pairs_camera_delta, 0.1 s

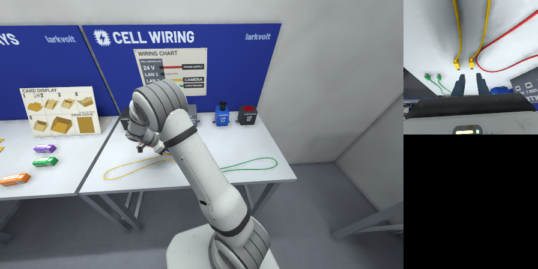R -153 81 790, 60 41 69, -37 -63 69, 26. Base. Head -16 43. Camera 654, 0 -73 -68

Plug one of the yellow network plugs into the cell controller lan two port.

position x=+4 y=+9 z=+17 rotation rx=-0.3 ry=+0.0 rz=+0.0 grip=-8 | base forward=+0 left=+0 turn_left=+0.0 | head pan=+0.1 tilt=+0.0
